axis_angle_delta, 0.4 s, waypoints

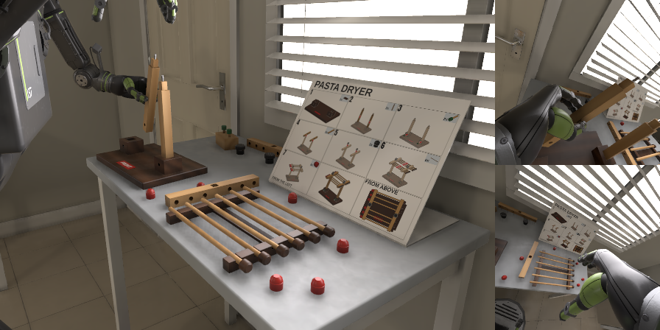R 285 -72 415, 0 0 -100, 100 0 0, 96, tips 15 -12 123, 21 106 124, 4 106 125, -13 107 122, -28 104 102. L 321 435 193, 45 -81 -38, -89 -46 -6, 19, tips 15 -30 124, 23 -64 125, 6 -63 126, -10 -43 56, -22 -42 51. Base. Camera 274 -829 401, 25 91 -33, 96 -27 0

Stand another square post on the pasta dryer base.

right position: 0.0 0.0 0.0; rotation: 0.72 -0.54 -0.43 0.1
left position: -7.2 1.6 -0.1; rotation: -0.82 -0.57 0.11 17.7; gripper: 0.4; thumb: 0.2 -2.2 -0.7; index: -0.1 1.0 -0.3; middle: -0.1 1.2 -0.4; ring: 0.0 0.0 0.0; little: 0.0 0.0 0.0
base: 0.0 0.0 0.0
